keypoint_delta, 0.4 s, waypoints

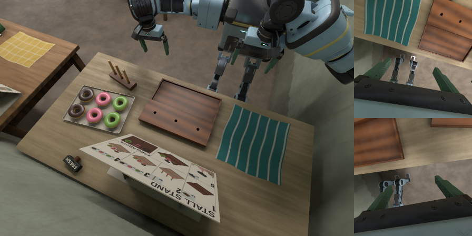R -101 569 632, 15 99 -6, -93 16 34, 110. L 265 435 414, 0 100 0, -94 0 34, 110. Base. Camera 1509, 0 91 42, 100 0 0

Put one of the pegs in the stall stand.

R456496430501499503502500503 L500500500
